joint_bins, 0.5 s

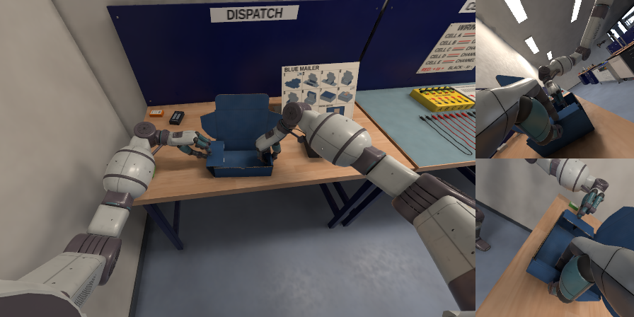R joints 58 33 -60 82 81 -74 -57, 674 -101 35, 2 -15 -99, -7 99 -15, 0, tips 22 41 152, 25 66 151, 9 56 73. L joints 31 23 -7 77 101 -86 -80, 653 165 84, 5 -65 -75, -6 75 -66, 3, tips 22 -37 153, 25 -67 152, 8 -54 93. Torso joints 567. Base. Camera 103 5 694, 65 3 -76, 5 -100 0

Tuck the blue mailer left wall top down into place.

127 128 128 127 128 128 128 0 128 128 128 128 128 128 128 128 128 133 128 112 144 104 137 149 9 128 128 128 126 120 131 128 128 128 129 128 128 128
